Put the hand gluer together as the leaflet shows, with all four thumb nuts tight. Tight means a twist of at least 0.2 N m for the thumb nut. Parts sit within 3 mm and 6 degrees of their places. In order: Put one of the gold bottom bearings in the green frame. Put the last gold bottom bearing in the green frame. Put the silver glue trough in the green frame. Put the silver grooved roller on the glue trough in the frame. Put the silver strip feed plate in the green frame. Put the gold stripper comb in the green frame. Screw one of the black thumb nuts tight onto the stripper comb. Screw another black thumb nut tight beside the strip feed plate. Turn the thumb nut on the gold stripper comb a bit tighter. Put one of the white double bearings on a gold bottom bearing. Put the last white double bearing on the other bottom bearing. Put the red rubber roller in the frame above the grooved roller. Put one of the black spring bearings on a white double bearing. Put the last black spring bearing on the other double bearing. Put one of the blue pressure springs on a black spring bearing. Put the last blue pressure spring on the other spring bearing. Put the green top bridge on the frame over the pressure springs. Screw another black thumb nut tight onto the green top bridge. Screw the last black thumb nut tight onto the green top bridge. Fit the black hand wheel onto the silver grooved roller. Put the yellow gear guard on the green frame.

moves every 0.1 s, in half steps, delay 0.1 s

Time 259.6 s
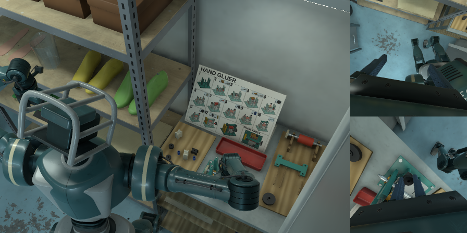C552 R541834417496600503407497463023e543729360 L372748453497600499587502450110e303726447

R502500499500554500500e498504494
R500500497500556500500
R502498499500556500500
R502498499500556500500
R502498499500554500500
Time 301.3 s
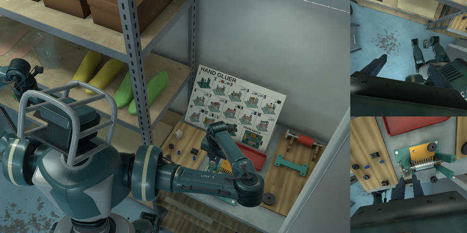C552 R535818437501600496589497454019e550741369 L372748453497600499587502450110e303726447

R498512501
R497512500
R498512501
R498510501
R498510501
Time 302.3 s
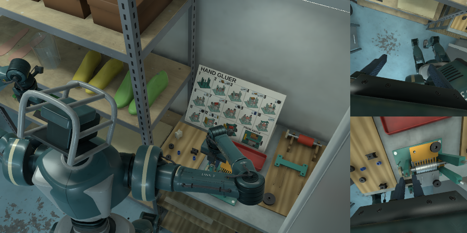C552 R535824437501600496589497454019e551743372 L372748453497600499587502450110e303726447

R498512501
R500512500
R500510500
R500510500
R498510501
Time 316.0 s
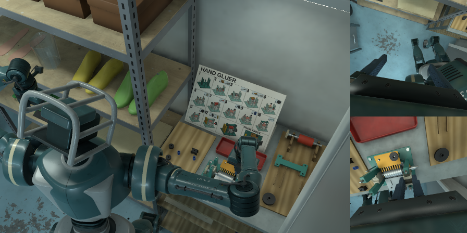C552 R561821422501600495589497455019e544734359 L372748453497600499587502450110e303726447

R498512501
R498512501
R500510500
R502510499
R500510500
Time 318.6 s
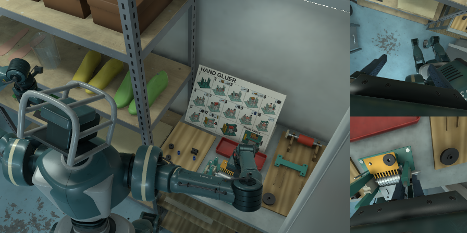C552 R561833422501600495589497455019e547737363 L372748453497600499587502450110e303726447

R500500500
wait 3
R500500500500500500514
R500500500500500500513
hold
hold
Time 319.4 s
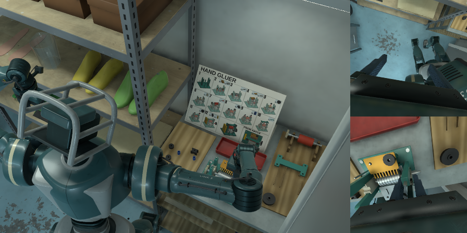C552 R561833422501600495589497455032e547737363 L372748453497600499587502450110e303726447

hold
R502486499
R500468497
R500444497
R502426499
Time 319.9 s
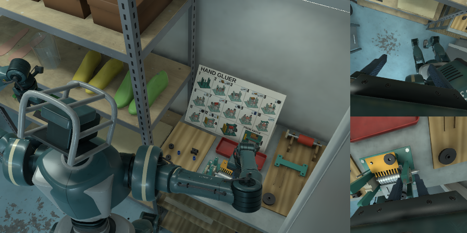C552 R561828422501600495589497455032e545735361 L372748453497600499587502450110e303726447

R515432507504512499500
R532452514506524498504
R543470521509532499500
R543484525510536500500
R541494529512536499500
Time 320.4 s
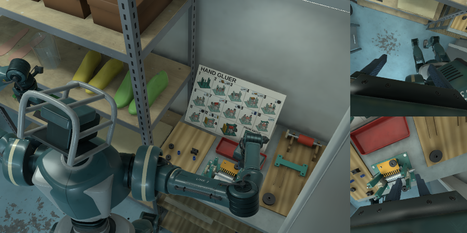C552 R567814425502600501579499439036e544733359 L372748453497600499587502450110e303726447

R541500532512536499504
R541504532513536501500
R541504532513536501503
R540502530513534501500
R540502530513534501503
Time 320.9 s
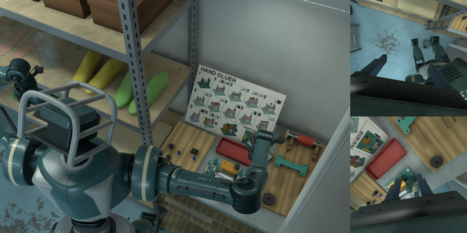C552 R577814433503599511554508416043e547737363 L372748453497600499587502450110e303726447

R540502530513536501500
R541502529513536501503
R544500530513536501500
R544500530513536501500
R544506533513536501500
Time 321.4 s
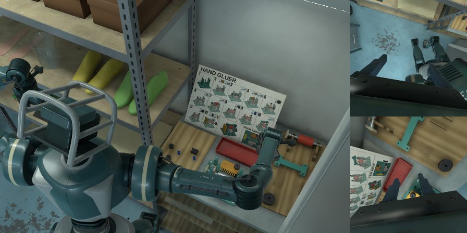C552 R588815442508597522519520404049e549741368 L372748453497600499587502450110e303726447

R544514537514534499500
R546522543516534501500
R550528545518534501505
R550530545518532501500
R552532544518532501500
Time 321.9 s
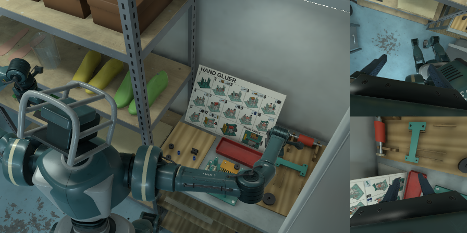C552 R599821453514594532491533406054e553750378 L372748453497600499587502450110e303726447

R550532545518534501497
R550530545516534501500
R552528544516534501500
R551526542518532501500
R540520535516526501500
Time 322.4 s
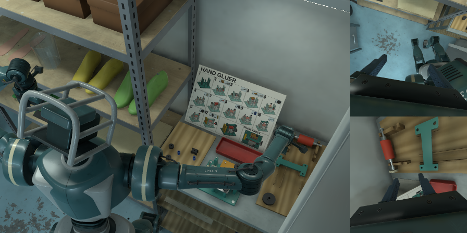C552 R612830466523589540462546420051e554762391 L372748453497600499587502450110e303726447

R531516525512520499500
R517508513506512498500
R506502505
hold
hold
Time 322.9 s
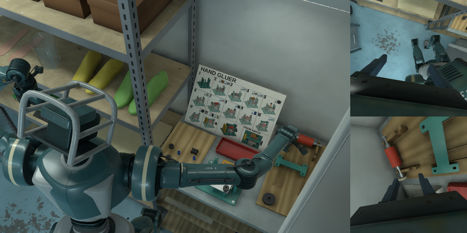C552 R617833471529586543452552429051e553766396 L372748453497600499587502450110e303726447

hold
B498497502
B495492505
B492485509
B489479513
B485474516
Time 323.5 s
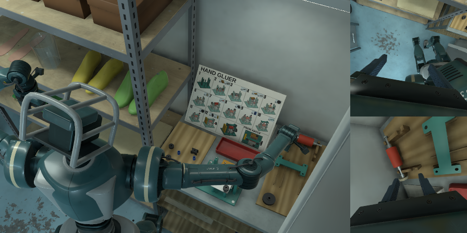C552 R620833472528586544454552428051e558766395 L375748449497600499588502452110e307726440

B483470518
B482467520
B481466522
B480465522
B480466521
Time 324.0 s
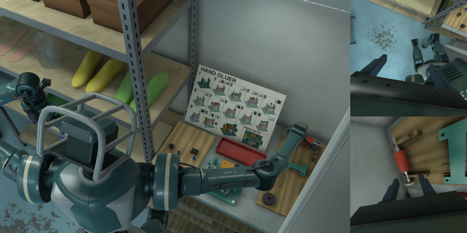C552 R630833476524586546460552425051e574766394 L388748433497600499591502460110e320726419

B482468520
B484471519
B486475516
B489480512
B492485509
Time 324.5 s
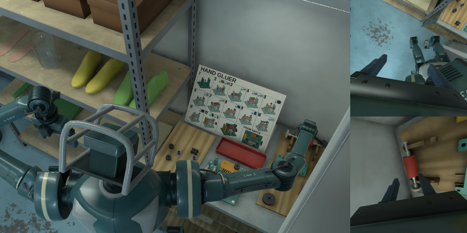C552 R637833479521586547464552422051e587766394 L398748421497600499594502465110e332726403

B495491505
hold
hold
hold
hold
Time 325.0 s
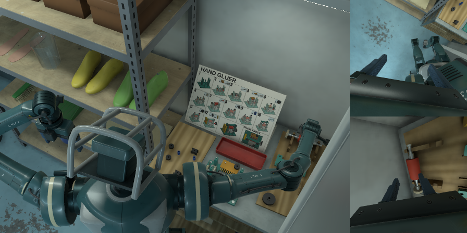C552 R639833480521586547465552422051e588766394 L400748419497600499594502466110e333726400

hold
R500502500
R500506500502500499500
R499510498503500498500
R500512497503500498500
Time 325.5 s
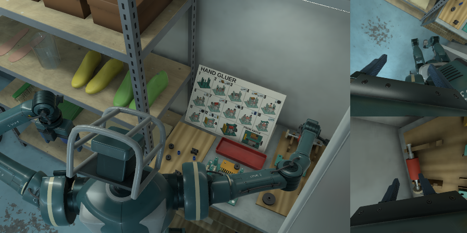C552 R639834479521585548466553422051e589766393 L400748419497600499594502466110e333726400

R500510497504500499500
R500510497504500499500
R500510497503500498500
R500510497503500498500
R500510500503500498500
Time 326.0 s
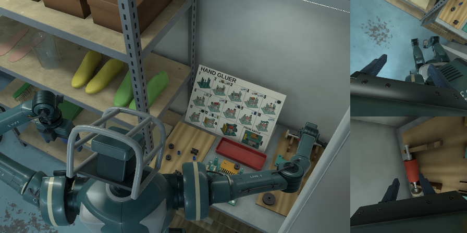C552 R639837479523583551467556424051e589766392 L400748419497600499594502466110e334726400

R500510500504500499500
R499512498504500499500
R500510497503500498500
R500510497503500498500
R500510497503500498500
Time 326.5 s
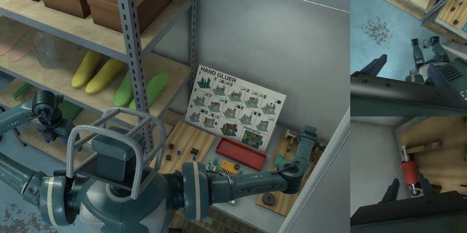C552 R639840478524581554468559426051e589766391 L400748419497600499594502466110e334726400

R502512499503500498500
R500510500503500498500
R500510503
R504508505
R503508508
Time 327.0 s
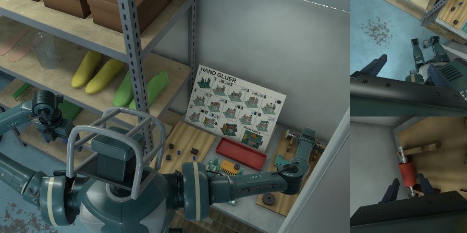C552 R639843479525579556469561428051e589768392 L400748419497600499594502466110e334726400

R503508508
R503508508
R505508506
R505508506
R505508506
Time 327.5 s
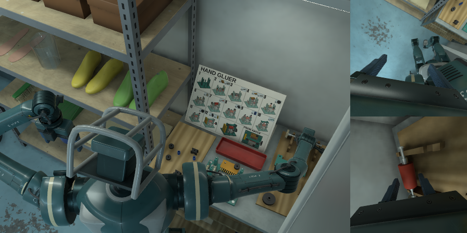C552 R640845480525579556468561427051e587771395 L400748419497600499594502466110e334726400

R505508506
R503510508
R503508508
R503508508
R502506503
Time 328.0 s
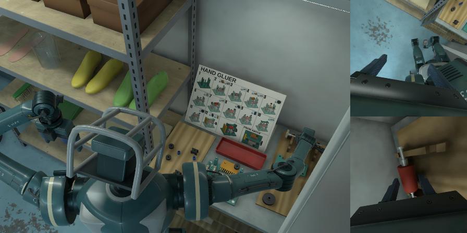C552 R641847482525579556468561427051e585774398 L400748419497600499594502466110e334726400

hold
hold
R500500500502500499460
R500500500500500500460
R500500500500500500460
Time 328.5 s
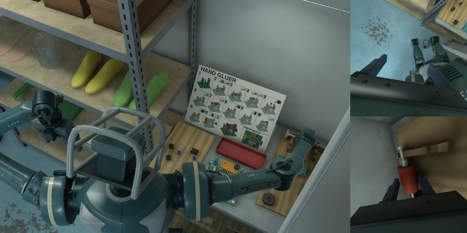C552 R641848483526579556469562428041e585775398 L400748419497600499594502466110e334726400

R501500502500500500490
R500500500500500500490
R500500500500500500490
hold
hold
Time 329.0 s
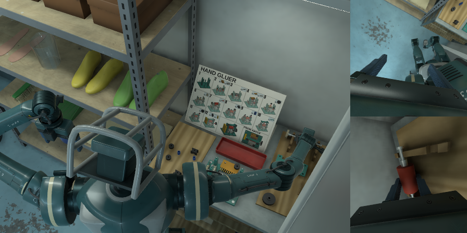C552 R641848483525579556469562428039e585775398 L400748419497600499594502466110e334726400

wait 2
R498490501
R498480501
R501474502
R502474499
R500470500
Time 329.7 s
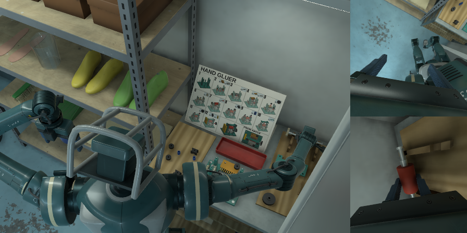C552 R641844483525579556469561427039e587772397 L401748419497600499594502466110e334726400

R499464498
R496452495497500502500
R495444489494500505500
R493440483490500507500
R490442480486500508500
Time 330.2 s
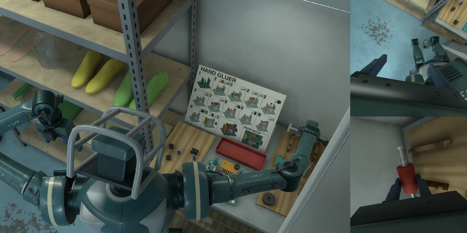C552 R640831480523582552467557425039e589765392 L401748419497600499594502466110e334726400

R489442481484500509500
R489442481484500509500
R487442479486500508500
R487444479486500508500
R491454481488500507500
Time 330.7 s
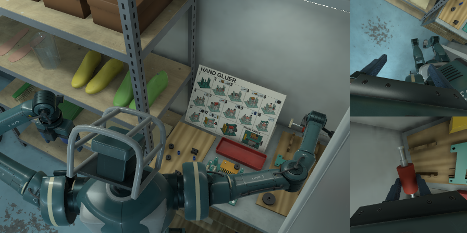C552 R637815475516591539463542417039e590760390 L401748419497600499594502466110e334726400

R495468489492500506500
R496482495495500504500
R499494498
hold
hold
B500501500
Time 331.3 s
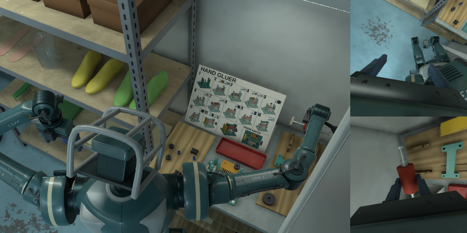C552 R636810473514593535462538416039e590759391 L401748419497600499594502466110e334726400

B502504498
B506509494
B510515490
B513520487
B515525484
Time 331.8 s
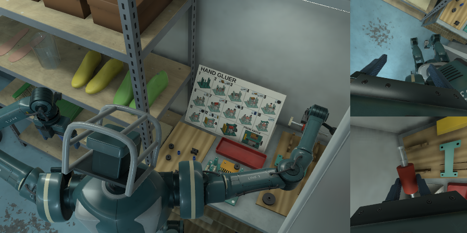C552 R633811472515593535460538417039e584759391 L396748424497600499593502464110e329726407

B518530482
B520533480
B521534479
B522534478
B521533479
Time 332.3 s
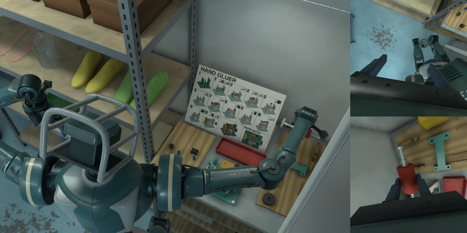C552 R623810469517593534453538420039e569759392 L383748439497600499590502457110e315726427

B520531480
B518528482
B515524484
B511519488
B508514491
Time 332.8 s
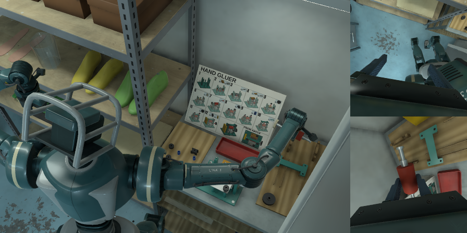C552 R615810467520593532448538423039e556759393 L374749452497600499587502451110e305726445

B505508495
hold
hold
hold
hold
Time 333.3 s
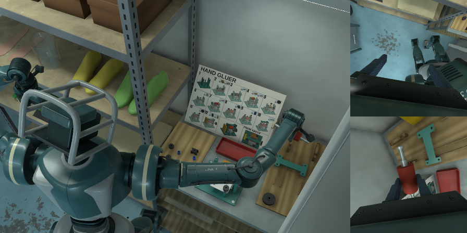C552 R614811466520593532448538424039e554759394 L373748454497600499587502450110e303726448

hold
R485498493498498501500
R468498486495496504500
R449494478492496506500
R432492475489494508500
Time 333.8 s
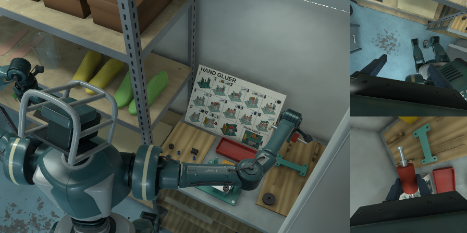C552 R608810463517594529448534421039e554757388 L372748454497600499587502450110e303726448

R424494471487492509500
R423496469487492509500
R426494470489492508500
R427494472487492509500
R427496472487492509500
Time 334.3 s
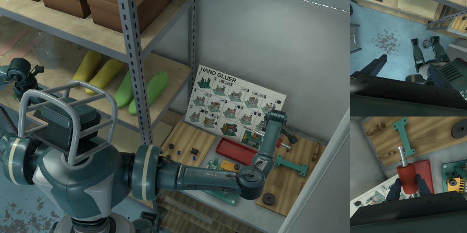C552 R588809455508598519452520414039e553750378 L372748454497600499587502450110e303726448

R427496472489494508500
R428496469489494508500
R429496468489496508500
R431496466490498507500
R432498465492498506500
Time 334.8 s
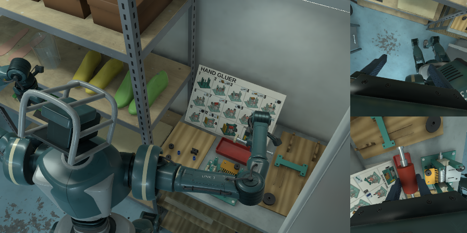C552 R568808447501600509455508411039e550744371 L372748454497600499587502450110e303726448

R431500464494500505500e489486471
R433502462494500505500
R434500461492500506500
R434500461491500504500
R438506463492500503500
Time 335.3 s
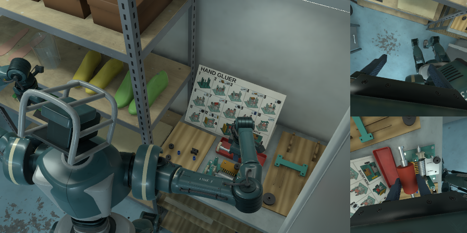C552 R550808436497600502455500410039e547739363 L372748454497600499587502450110e303726448

R445514466494500505500
R462522476
R478526487
R491518494
hold
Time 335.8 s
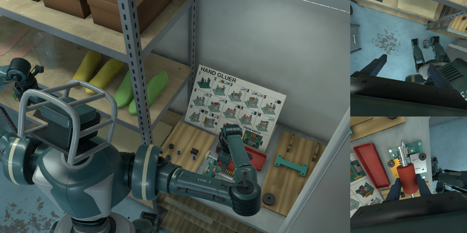C552 R541813431495600499455497411039e546737361 L372748454497600499587502450110e303726448

hold
hold
R503504500
R504512499
R503522500499502498500
R504526502
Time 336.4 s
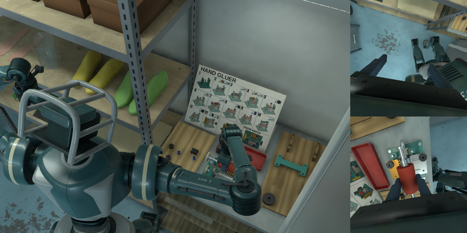C552 R542816430495600499455497411039e546737362 L372748454497600499587502450110e303726448

R504528502
R503528498
R500528497
R499528498
R500524500
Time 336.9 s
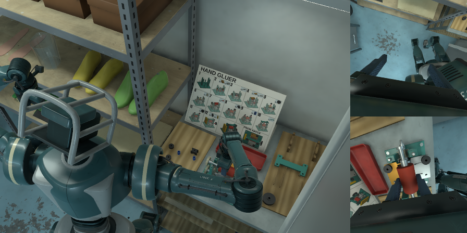C552 R542826430496600498455497411039e548739365 L372748454497600499587502450110e303726448

R500516500
R499506498
hold
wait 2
R498500501
R495502504
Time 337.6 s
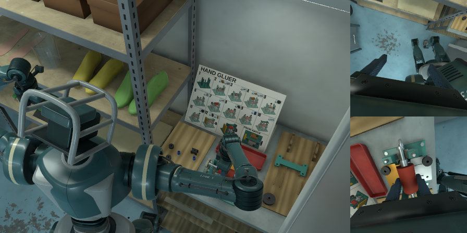C552 R542827430496600498455497411039e548739365 L372748454497600499587502450110e303726448

R494502505
hold
R500500500
R500502500
R500502500
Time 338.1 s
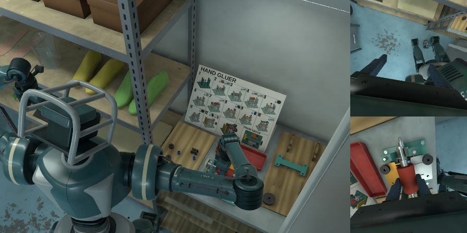C552 R541828431496600498455497411039e548740366 L372748454497600499587502450110e303726448

R500502500
R500504500
R500504500
R500502500
R500502500
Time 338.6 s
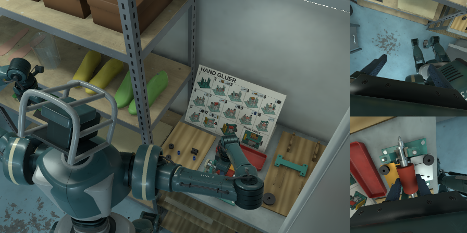C552 R541829431496600499455497411039e549740367 L372748454497600499587502450110e303726448

R500504500
R500504500
hold
R498504501
R498506501
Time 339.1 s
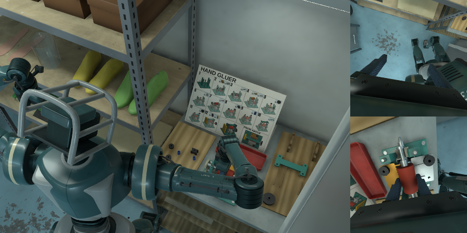C552 R542830431497600498454497411039e549741367 L372748454497600499587502450110e303726448

R498508501
R500498500501500502500
hold
hold
hold
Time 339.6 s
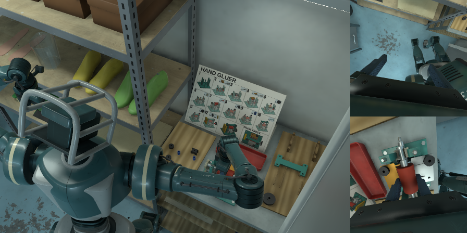C552 R542830431497600498454497411039e549741367 L372748454497600499587502450110e303726448

hold
hold
R500500500501500502514
R499500498501500502510
R499500498
hold
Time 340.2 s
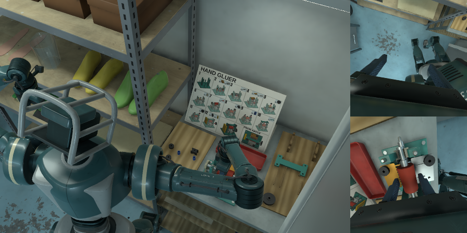C552 R542830431496600499454497411049e549740367 L372748454497600499587502450110e303726448

R500498500
R500482500
R500464500501498502500
R500444500
R498432507
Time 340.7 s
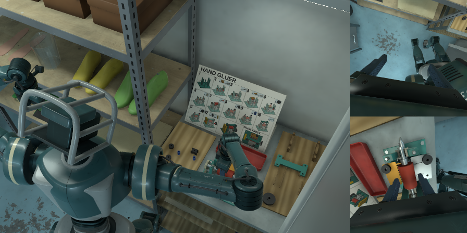C552 R542823431495600499455497411049e547738364 L372748454497600499587502450110e303726448

R486440528
R474460549500498500495
R463482562
R462500563500498500488
R457512563501496502500
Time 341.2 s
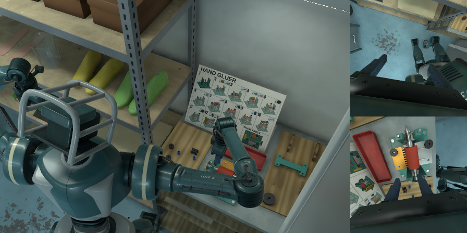C552 R534814443495600499456497410037e551745373 L372748454497600499587502450110e303726448

R456516565501494502494
R454518563500494500500
R453520561500496500500
R453530554500496500500
R457540546
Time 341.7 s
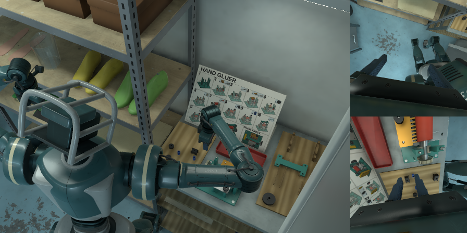C552 R522819460494600499461497408031e554761392 L372748454497600499587502450110e303726448

R461552538
R464558536500500500503
R468562531
R473562524502500499497e488530534
R483554515
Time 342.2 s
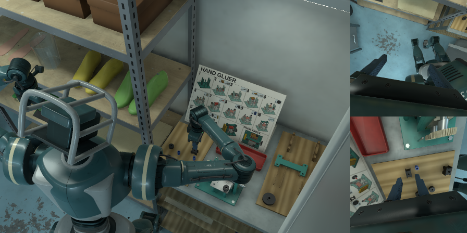C552 R512835469495600498461496408031e551772405 L372748454497600499587502450110e303726448

R493540508
R497524502
hold
hold
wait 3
R500508500
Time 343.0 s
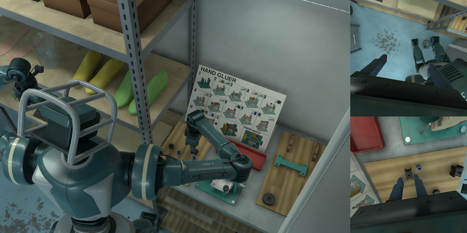C552 R511841470495600499461497408029e550774407 L372748454497600499587502450110e303726448

R500518497
R500522497500502500500
R499522498
R499522498
R499522498497502500500
